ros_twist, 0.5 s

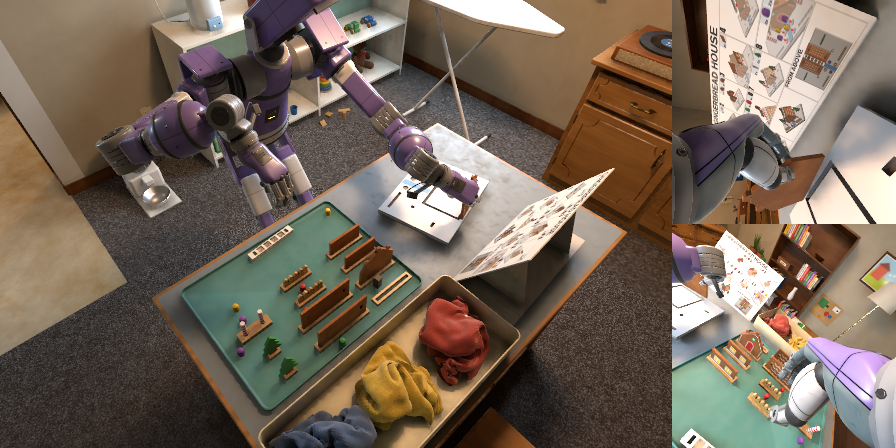R 465 -236 1092, 0 0 -100, 97 26 0, 41, tips 15 19 124, 21 75 126, 4 75 126, -13 75 122. L 671 269 922, -15 62 -77, -96 -27 -3, 2, tips 15 -38 124, 22 -55 125, 5 -53 125, -10 -43 55. Base. Camera 1129 -558 1816, -52 39 -76, 61 79 -1

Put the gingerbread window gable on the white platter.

right_twist: {linear: {x: 0.000, y: 0.000, z: 0.000}, angular: {x: 0.00, y: 0.00, z: 0.00}}
right_gripper: {position: 0.041}
right_thumb: {thumb_x: 0.000, thumb_y: 0.000, thumb_z: 0.000}
right_index: {index_x: 0.000, index_y: 0.000, index_z: 0.000}
right_middle: {middle_x: 0.000, middle_y: 0.000, middle_z: 0.000}
right_ring: {ring_x: 0.000, ring_y: 0.000, ring_z: 0.000}
left_twist: {linear: {x: -0.001, y: 0.003, z: -0.004}, angular: {x: 0.00, y: 0.04, z: -0.02}}
left_gripper: {position: 0.000}
left_thumb: {thumb_x: -0.003, thumb_y: 0.000, thumb_z: 0.000}
left_index: {index_x: 0.000, index_y: -0.002, index_z: 0.002}
left_middle: {middle_x: 0.000, middle_y: 0.000, middle_z: 0.000}
left_ring: {ring_x: 0.000, ring_y: 0.000, ring_z: 0.000}
cmd_vel: {linear: {x: 0.000, y: 0.000}, angular: {z: 0.000}}
